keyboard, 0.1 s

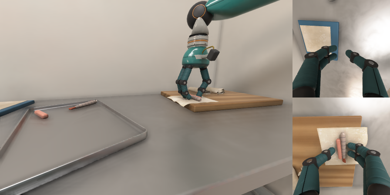R 160 70 385, 0 100 0, -97 0 -26, 31, tips 0 -24 146, 12 24 147, -12 23 147. L -420 21 204, -5 98 18, 29 19 -94, 21, tips 0 20 145, 12 -19 146, -12 -18 147. Base. Head -18 12. Camera 957, 0 21 98, 100 0 0

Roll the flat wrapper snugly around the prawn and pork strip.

R> x10
